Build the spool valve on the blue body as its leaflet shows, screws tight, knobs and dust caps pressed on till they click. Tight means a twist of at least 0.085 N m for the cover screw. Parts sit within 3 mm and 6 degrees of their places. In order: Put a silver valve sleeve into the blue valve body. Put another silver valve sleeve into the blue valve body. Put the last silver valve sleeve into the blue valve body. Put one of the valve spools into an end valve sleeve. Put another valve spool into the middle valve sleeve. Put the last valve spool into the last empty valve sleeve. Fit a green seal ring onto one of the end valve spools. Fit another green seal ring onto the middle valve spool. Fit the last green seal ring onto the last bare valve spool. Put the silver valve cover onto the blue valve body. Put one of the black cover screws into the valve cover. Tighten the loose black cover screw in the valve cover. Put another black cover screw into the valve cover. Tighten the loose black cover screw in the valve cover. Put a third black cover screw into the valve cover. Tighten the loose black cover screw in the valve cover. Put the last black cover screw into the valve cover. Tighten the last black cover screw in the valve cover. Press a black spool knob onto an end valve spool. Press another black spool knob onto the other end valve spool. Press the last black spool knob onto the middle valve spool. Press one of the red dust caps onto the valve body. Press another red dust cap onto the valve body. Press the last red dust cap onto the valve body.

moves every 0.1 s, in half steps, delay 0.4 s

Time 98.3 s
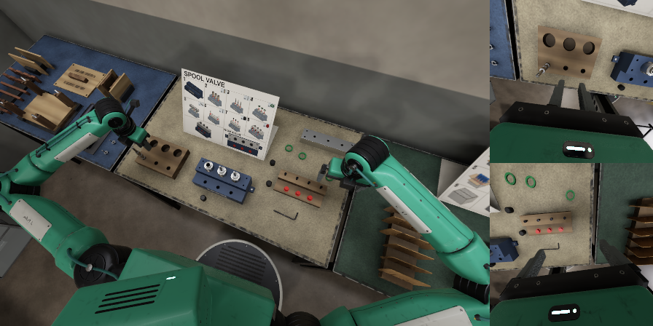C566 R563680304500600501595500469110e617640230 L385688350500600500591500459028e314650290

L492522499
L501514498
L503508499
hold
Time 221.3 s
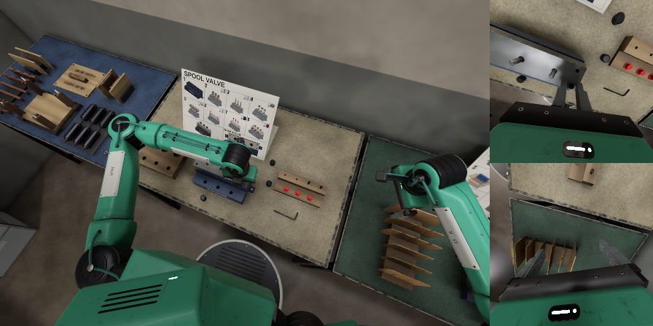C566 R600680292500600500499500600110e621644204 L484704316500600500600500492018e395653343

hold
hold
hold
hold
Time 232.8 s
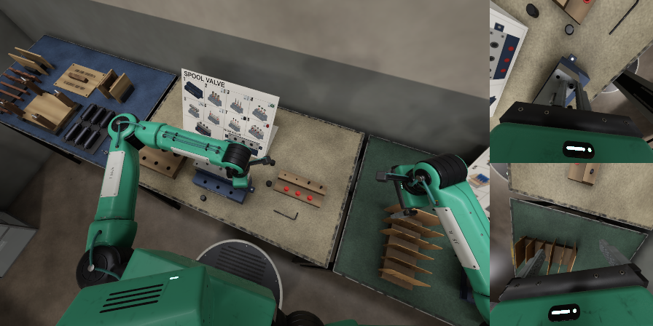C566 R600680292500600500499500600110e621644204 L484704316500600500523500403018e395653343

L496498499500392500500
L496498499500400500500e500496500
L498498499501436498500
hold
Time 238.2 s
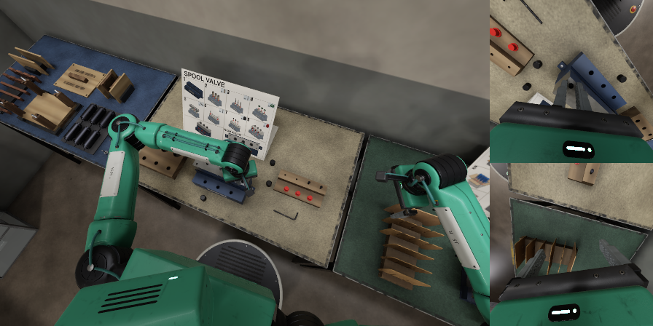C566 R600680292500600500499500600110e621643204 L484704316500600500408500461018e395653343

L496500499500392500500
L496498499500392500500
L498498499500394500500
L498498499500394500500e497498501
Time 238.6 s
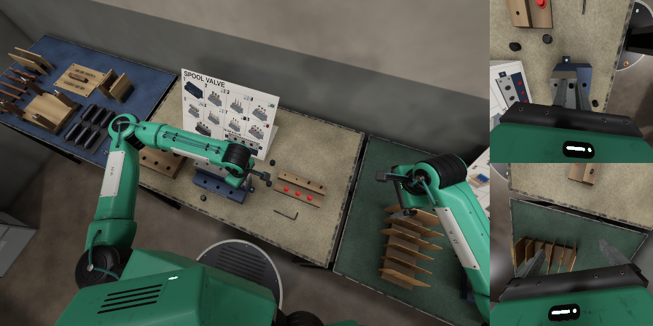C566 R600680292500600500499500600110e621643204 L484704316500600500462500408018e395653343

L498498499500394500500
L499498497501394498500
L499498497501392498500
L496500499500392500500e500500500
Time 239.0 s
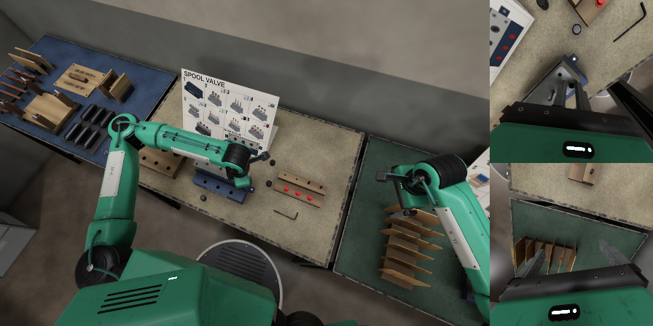C566 R600680292500600500499500600110e621643203 L484704316500600500539500408018e395652343

L496500499500400500500
L496498499500438500500
hold
L498498499500496500500
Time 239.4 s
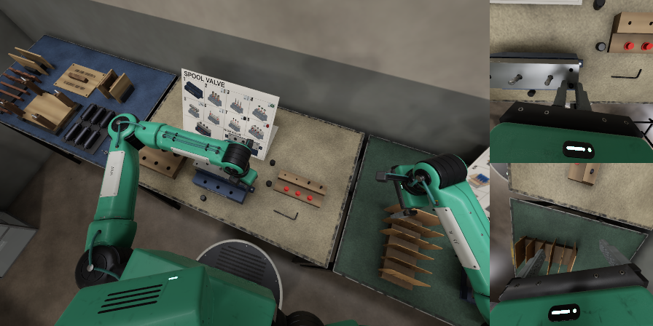C566 R600680292500600500499500600110e621643204 L484704316500600500593500463018e395652343

L498498499501500498482
hold
L496498499500500500500
hold
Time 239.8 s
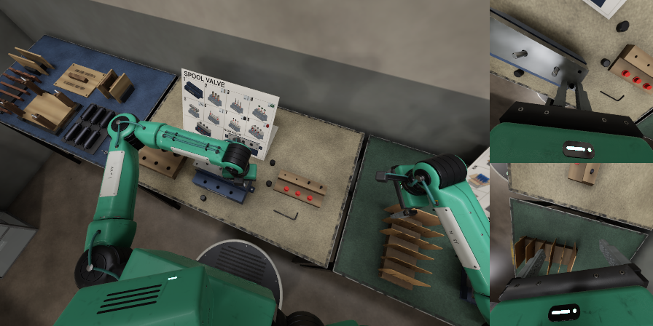C566 R600680292500600500499500600110e621643203 L484704316500600500600500490018e395652343

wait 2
L496500499500544500500
L496500499500588500500
L496500499500606500500e500498500
L496500499500606500500
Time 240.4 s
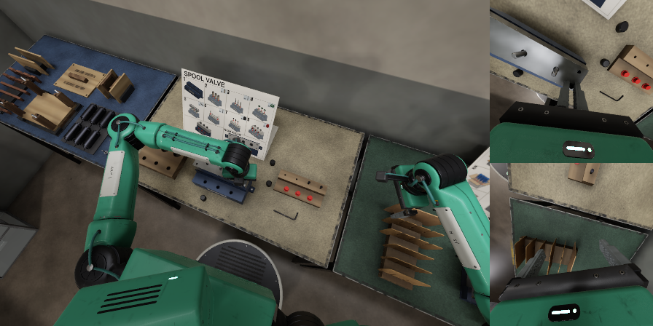C566 R600680292500600500499500600110e621643203 L484704316500600500600500490009e395652343

L494500498500606500500
L494500498500606500500
L494500498500608500500
L494500498502608501500e502494501
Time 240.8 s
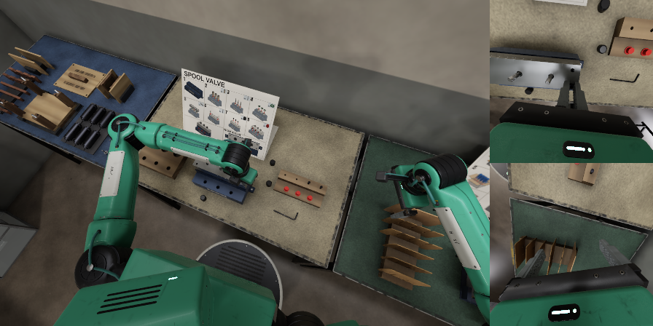C566 R600680292500600500499500600110e621643203 L484704316500600500576500435009e394652343

L494500498502606501500
L494500498501606503500
L494500498499606502500
L496500499500606500500
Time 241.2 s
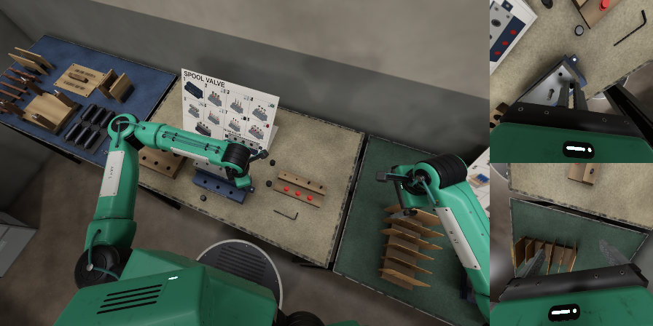C566 R600680292500600500499500600110e621643203 L484704316501600500507500400009e394653343

L496498499500608500500e504498499
L496498499500608500500
L496498499500606500500
L496498499502606501500
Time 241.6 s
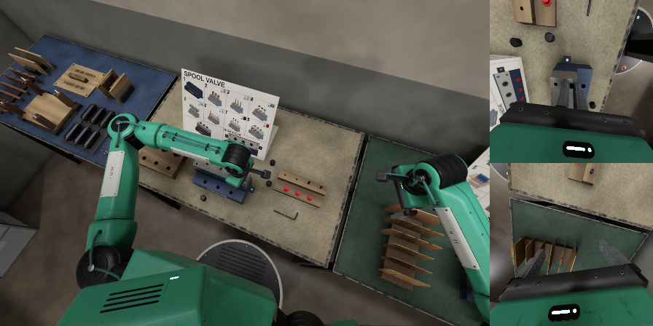C566 R600680292500600500499500600110e621644204 L484704316500600500435500424009e394653343

L494498498502606501500e504496499
L494498498500606500500
L494498498500608500500
L496498499500606500500
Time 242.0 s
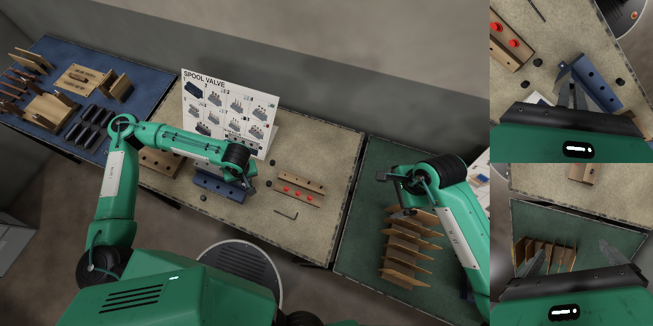C566 R600680292500600500499500600110e621644204 L484704316500600500400500493009e394653343

L496498499500606500500e504498499
L496498499500606500500
L496498499500608500500
L494498498500600500514
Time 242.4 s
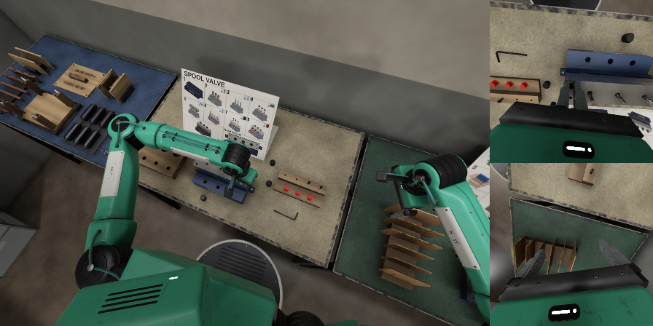C566 R600680292500600500499500600110e621643203 L484704316500600500425500566009e394653343

L494498498500562500509
L496498499500524500500
hold
L498498499500492500500
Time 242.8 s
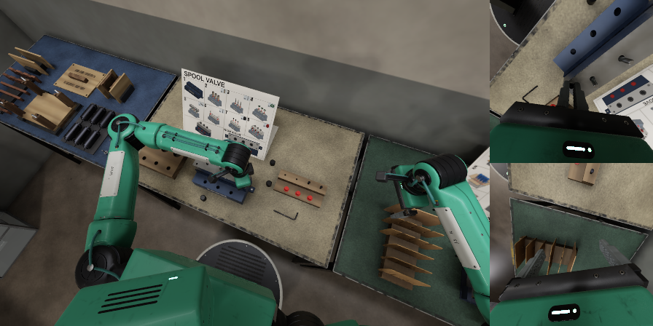C566 R600680292500600500499500600110e621643204 L484704316500600500493500600009e394653343

L498498499500456500500e504494499
L498498499500418500500
L499498497500400500500
L499498497500396500500
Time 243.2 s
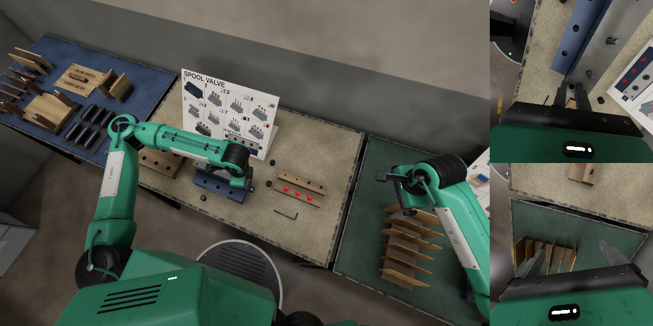C566 R599680292500600500499500600110e621643204 L483704316500600500512500599018e394653343

L498500499500394500500e504498499
L498500499500394500500
L496498499500396500500
L496496499500396500500
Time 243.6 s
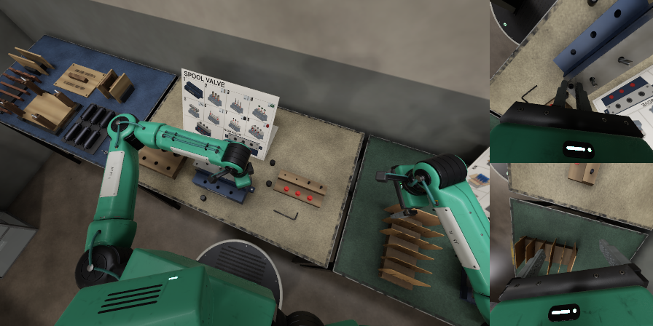C566 R600680292500600500499500600110e621643204 L483704316500600500455500589018e395653343

L496498499500396500500
L498500499500396500500e504496499
L498500499500396500500
L499498497500396500500
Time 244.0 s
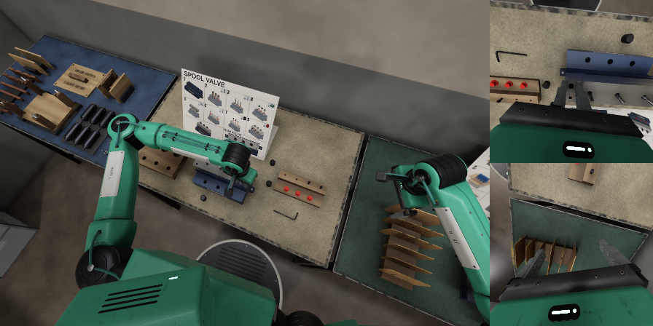C566 R600680292500600500499500600110e621644204 L483704316500600500405500532018e394653343

L497498497500394500500
L496498499500394500500
L498498499500396500500e504496499
L498498499500396500500
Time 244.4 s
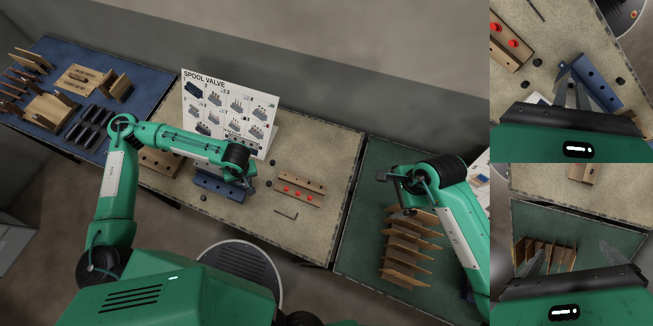C566 R600680292500600500499500600110e621644204 L484704316500600500410500457018e394653343

L498498499500396500500
L496500499500396500500
L498500499500396500500e502496501
L498500499500396500500
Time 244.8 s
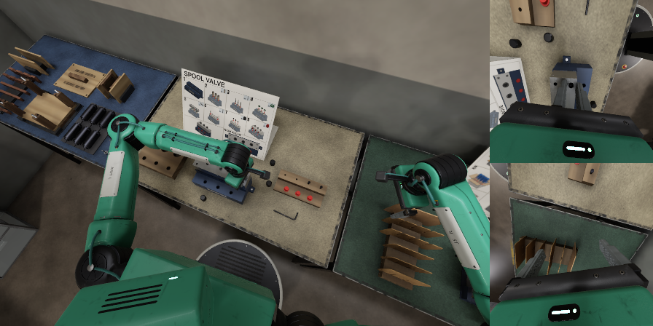C566 R600680292500600500499500600110e621643203 L484704316500600500466500406018e394652343

L499498497500396500500
L499496497500396500500
L496498499500394500500
L496498499501402498500e500496500
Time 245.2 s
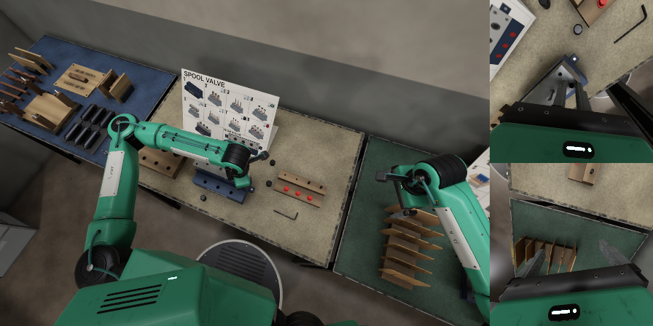C566 R600680292500600500499500600110e621644204 L484704316500600500541500409018e395652343

L496498499501438498500
hold
hold
L498498499500500500482
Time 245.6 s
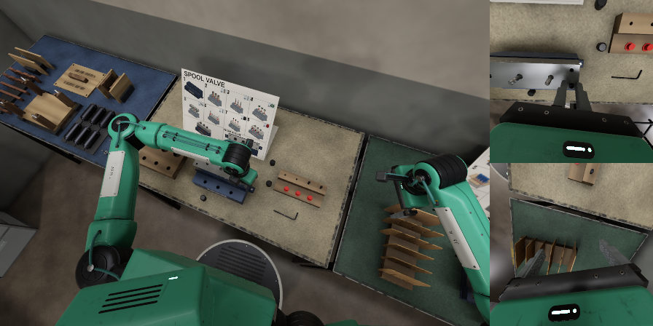C566 R600680292500600500499500600110e621644204 L484704316500600500593500463018e395652343

hold
hold
hold
L496500499
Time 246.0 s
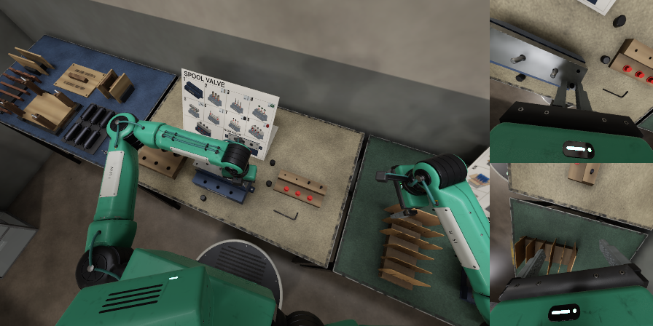C566 R600680292500600500499500600110e621644204 L483704316500600500598500481016e395652343

hold
hold
L496500499500546500500
L496502499500590500500
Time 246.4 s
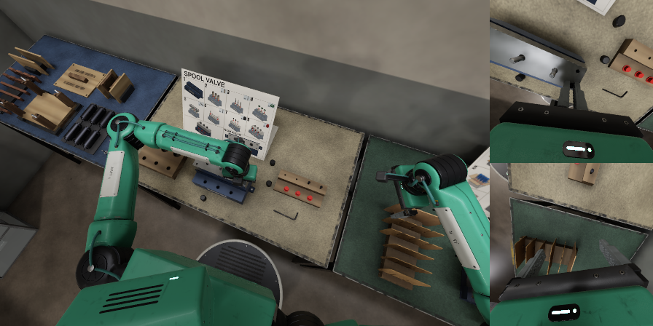C566 R600680292500600500499500600110e621644204 L484704316500600500598500481008e395652343

L496502499500606500500
L496502499500606500500e500498500
L496504499500608500500
L496504499500608500500
L496504499500608500500
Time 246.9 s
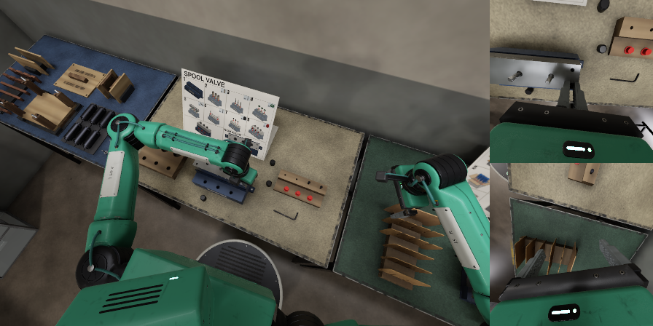C566 R600680292500600500499500600110e621644204 L484704316501600500576500435008e394653343

L496506499502608501500
L496506499502608501500
L496506499499610502500e502500501
L496508499499610502500
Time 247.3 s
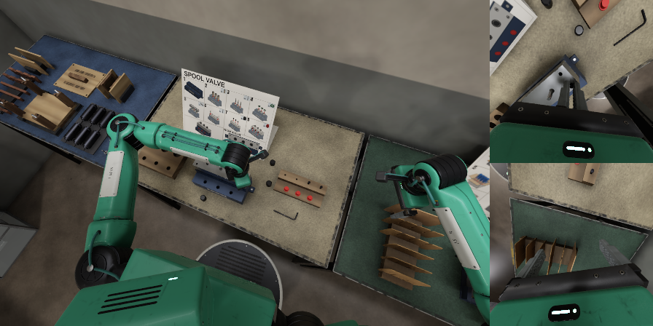C566 R600680292500600500499500600110e621643204 L484704316501600500507500400008e394653343

L496508499500610500500
L496508499500608500500
L497508497500608500500e497502501
L495508496500608500500
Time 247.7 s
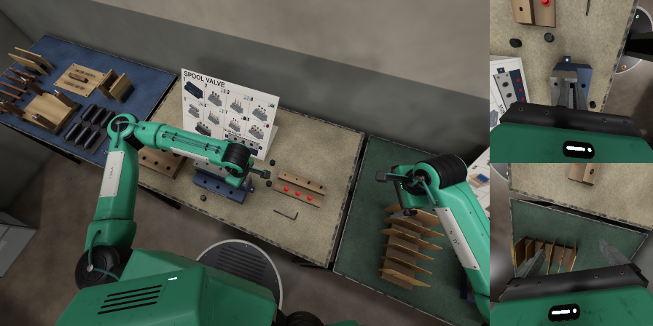C566 R600680292500600500499500600110e621643204 L484704316500600500433500425009e395652343

L494508498500604500500
L494510498500578500500
L496512501500548500500
L496512501500532500500
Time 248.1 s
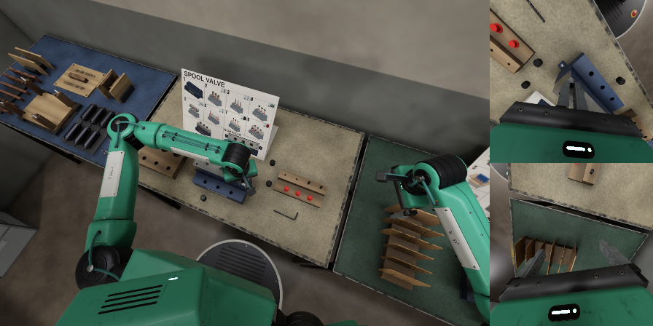C566 R600680292500600500499500600110e621644204 L484704316500600500400500495008e394652343

L496514501499530502500
L496514501499530502500e504500499
L496514499499530502500
L496514499500530500500
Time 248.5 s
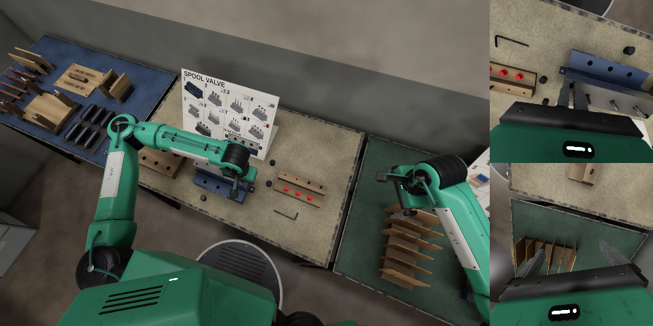C566 R599680292500600500499500600110e621644204 L484704316501600500407501537009e394653343

L496514499500528500500
L494514498500528500500
L494514498500530500500
L496514501499530502500
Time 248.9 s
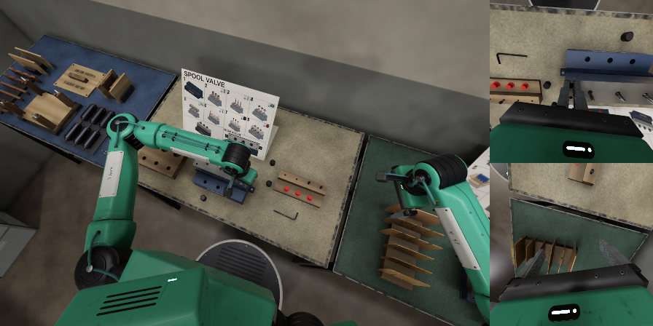C566 R599680292500600500499500600110e621643204 L484704316500600500418500557009e394652343

L496514501499528502500
L496514501500528500500
L496514501500528500500
L494514498499530502500
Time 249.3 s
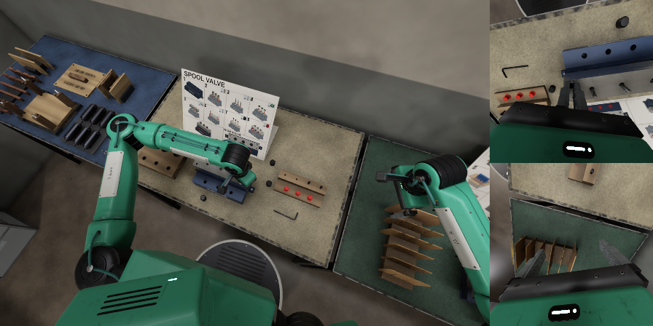C566 R600680292500600500499500600110e621643204 L484704316501600500432500573008e394652343

L494514498499530502500
L494514498499530502500
L496514499500530500500
L496514499500530500500
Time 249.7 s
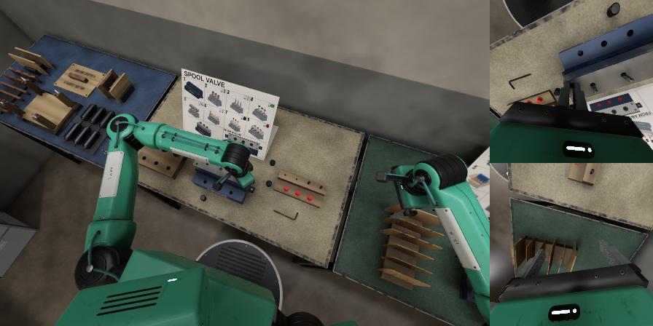C566 R600680292500600500499500600110e621643204 L484704316501600500448500586008e394653343

L496514499500530500500
L496514499499530502500e502498501
L496514499499530502500e504500499
L496514499499530502500
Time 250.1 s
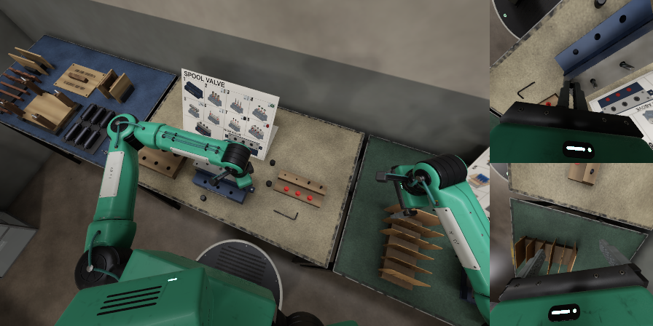C566 R599680292500600500499500600110e621643204 L484704316501600500468500595008e394653343

L496512499500528500514
L496508499500516500509
L496498499500498500500
L498496499500456500500
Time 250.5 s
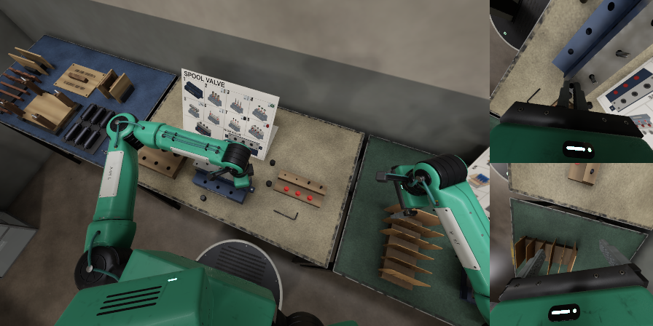C566 R600680292500600500499500600110e621642204 L484704316500600500490500599009e395652343

L499496497500414500500
L499498497500392500500e502498501
L496498499500388500500
L496498499500388500500
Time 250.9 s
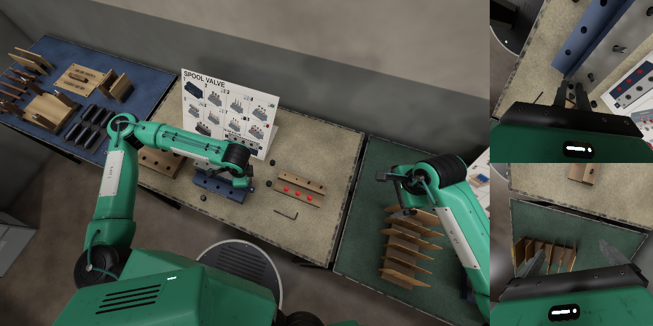C566 R600680293500600500499500600110e621643203 L483704316500600500483500599018e394652343

L498498499500388500500
L498500499500388500500e504498499
L498498499500396500500
L497498497500436500500
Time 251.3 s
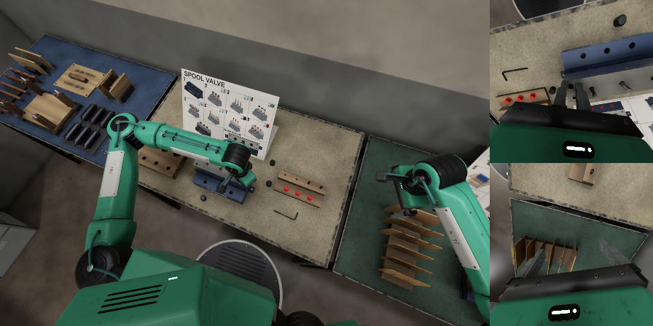C566 R600680292500600500499500600110e621643203 L483704316500600500417500556018e394652343

L497498497500476500500
hold
L498500499502500501482
hold
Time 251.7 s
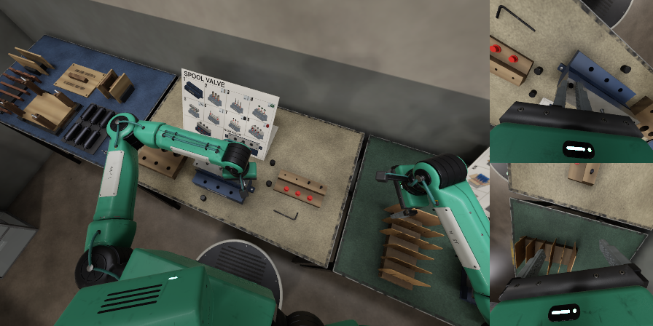C566 R600680292500600500499500600110e621643204 L483704316500600499400500491018e394652343

hold
hold
L496498499500508500500
L496500499500544500500
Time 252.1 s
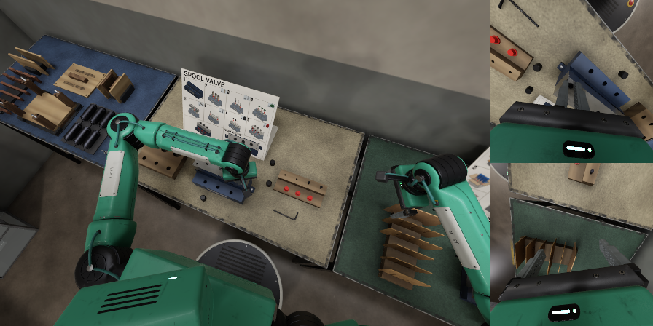C566 R600680292500600500499500600110e621643203 L484704316500600500401500489008e395652343

L496500499500584500500
L496500499500606500500e500502500
L496500499500606500500
L496502499500578500500
